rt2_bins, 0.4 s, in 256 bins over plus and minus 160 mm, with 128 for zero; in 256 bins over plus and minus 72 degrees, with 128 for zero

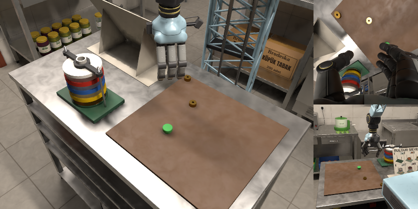R 701 22 196, 0 -1 -100, 74 67 -1, 70, tips 0 -48 176, 30 46 179, 0 46 178, -30 46 178. Base. Camera 1326 393 718, -60 -40 -69, -55 84 -1

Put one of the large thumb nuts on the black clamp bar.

0 98 171 101 128 128 150 138 128 128 128 128 128 128 128 128 128 128 128 128 128 128 128
